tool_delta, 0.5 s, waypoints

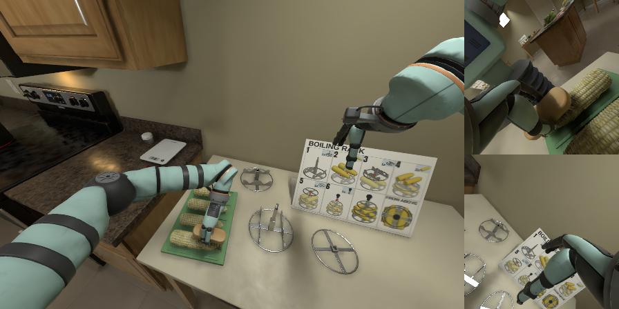R 269 218 303, -1 100 0, 27 0 96, 81, tips 13 -10 103, 18 89 104, 3 89 105. L -75 505 251, -11 99 -11, 19 13 97, 38, tips 13 -13 104, 17 -63 105, 4 -63 105. Base. Camera 1448, 0 60 80, 100 0 0

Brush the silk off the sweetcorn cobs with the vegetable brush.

R502499499500500500500 L530501500504500500485t503469491i501520495m501510498 B500500500
